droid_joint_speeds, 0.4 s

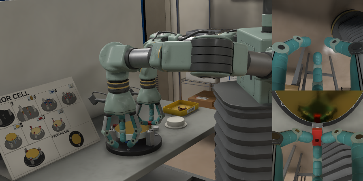R joints 91 34 -96 115 -123 101 30, 439 -127 108, 0 0 -100, -94 -33 0, 17, tips 0 -18 133, 14 8 133, -13 7 132. L joints 112 42 -112 91 -104 100 -75, 534 264 210, 0 0 -100, 0 -100 0, 29, tips 0 23 146, 20 -11 147, -19 -11 147. Torso joints 430. Base. Camera 491 1294 647, 0 -96 -27, -100 2 -6

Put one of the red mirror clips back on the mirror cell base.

[-0.01, 0.00, -0.01, -0.01, -0.01, -0.01, 0.00, 0.99, 0.000, 0.000, 0.000, 0.000, 0.000, 0.000, 0.000, 0.000, 0.000, 0.00, 0.00, 0.00, 0.00, 0.00, 0.00, 0.00, 0.79, 0.000, 0.000, 0.000, 0.000, 0.000, 0.000, 0.000, 0.000, 0.000, 0.000, 0.000, 0.000, 0.000]
